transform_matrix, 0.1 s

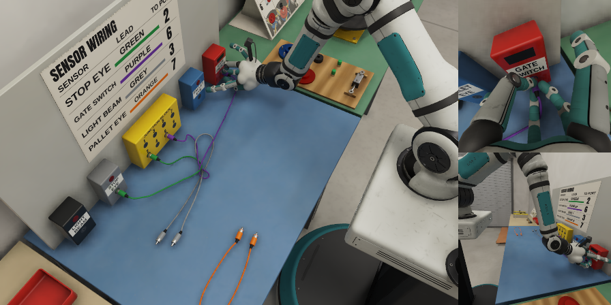R 710 -202 52, 89 -7 -44, -44 -29 -85, 9, tips 0 -7 142, 88 -28 145, 10 9 146, -11 14 146, -89 -29 146. Base. Camera 207 618 958, 30 -49 -82, -86 -51 -1
matrix: 0.068 -0.441 0.895 0.710 -0.955 -0.290 -0.070 -0.202 0.290 -0.849 -0.441 0.052; gripper: 0.009; thumb: 0.000 -0.007 0.142; index: 0.088 -0.028 0.145; middle: 0.010 0.009 0.146; ring: -0.011 0.014 0.146; little: -0.089 -0.029 0.146
base: 0.000 0.000 0.000

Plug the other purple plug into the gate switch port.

matrix: 0.069 -0.445 0.893 0.708 -0.955 -0.289 -0.070 -0.202 0.290 -0.848 -0.444 0.050; gripper: 0.000; thumb: 0.000 -0.004 0.140; index: 0.100 -0.032 0.139; middle: 0.003 0.004 0.141; ring: -0.004 0.006 0.141; little: -0.100 -0.033 0.139
